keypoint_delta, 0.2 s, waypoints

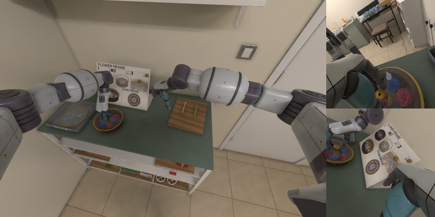R -13 543 555, 0 100 1, -65 0 76, 85, tips 21 -14 152, 22 128 153, 8 54 93. L -372 665 537, -1 100 0, -10 -1 100, 21, tips 21 -37 153, 34 -77 154, 9 -80 154. Base. Head -9 48. Camera 732, 0 74 67, 100 0 0

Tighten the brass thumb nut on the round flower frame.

R500500500502500496498500505t501500500i500502500m500500500 L500500500499501505501501496t500502499i500496500m500497500 B500500500 E501500
